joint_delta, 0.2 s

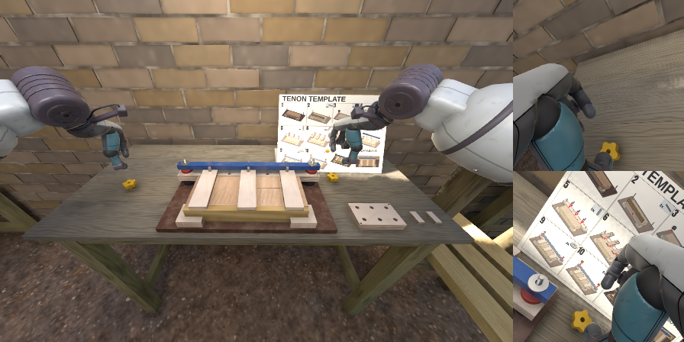R joints 116 52 -67 109 65 -77 39, 790 -186 122, 0 0 -100, 96 28 0, 35, tips 23 20 140, 23 96 141, 9 54 93. L joints 134 85 -89 120 60 -85 71, 657 509 116, 0 0 -100, -81 -59 0, 35, tips 23 -20 140, 23 -96 141, 9 -54 93. Torso joints 282. Camera 263 13 426, 79 12 -60, 15 -99 0

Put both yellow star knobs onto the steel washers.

R492504499497496508495499t499500500i500500500m500500500 L488512497498488507511499t500499500i500500500m500500499
